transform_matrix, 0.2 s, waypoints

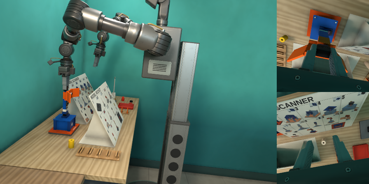R 477 -252 361, 21 1 -98, 1 -100 0, 42. L 552 112 263, 0 0 -100, 1 -100 0, 27. Base. Camera 120 1257 546, 2 -97 -23, -99 -4 10
right matrix: 0.978 0.008 0.210 0.477 0.007 -1.000 0.005 -0.252 0.210 -0.004 -0.978 0.361; gripper: 0.042
left matrix: 1.000 0.008 0.001 0.552 0.008 -1.000 0.001 0.112 0.001 -0.001 -1.000 0.263; gripper: 0.027
base: 0.000 0.000 0.000

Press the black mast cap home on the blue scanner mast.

right matrix: 0.978 0.008 0.210 0.477 0.007 -1.000 0.005 -0.252 0.210 -0.003 -0.978 0.361
left matrix: 1.000 0.008 0.001 0.551 0.008 -1.000 0.001 0.112 0.001 -0.001 -1.000 0.260; gripper: 0.000
